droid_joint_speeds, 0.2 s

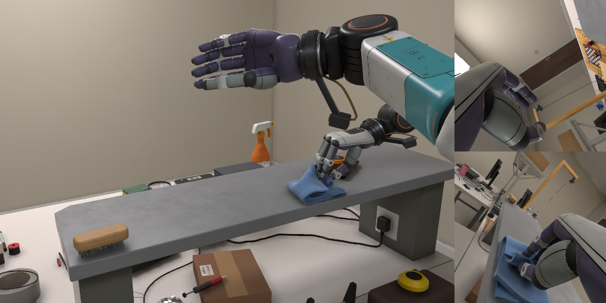R joints 53 78 -52 109 93 -27 -11, 553 -287 42, 40 27 -88, 73 49 48, 0, tips 16 41 122, 21 60 122, 3 53 125, -13 52 120, -28 53 107. L joints 107 33 -85 95 29 -62 -12, 698 108 311, 83 54 -15, -54 84 0, 30, tips 15 -25 122, 21 -70 123, 4 -70 123, -12 -71 120, -28 -72 108. Torso joints 475. Camera 486 720 409, 27 -91 -30, -96 -28 -1

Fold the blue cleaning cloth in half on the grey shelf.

[-0.05, -0.02, 0.07, -0.11, 0.48, -0.07, -0.54, 1.00, 0.000, 0.000, 0.000, 0.001, -0.005, 0.000, 0.000, 0.000, 0.000, 0.000, 0.000, 0.000, 0.000, 0.000, 0.000, 0.00, 0.00, 0.00, 0.00, 0.00, 0.00, 0.00, 0.67, 0.000, 0.000, 0.000, 0.000, 0.000, 0.000, 0.000, 0.000, 0.000, 0.000, 0.000, 0.000, 0.000, 0.000, 0.000, 0.000]
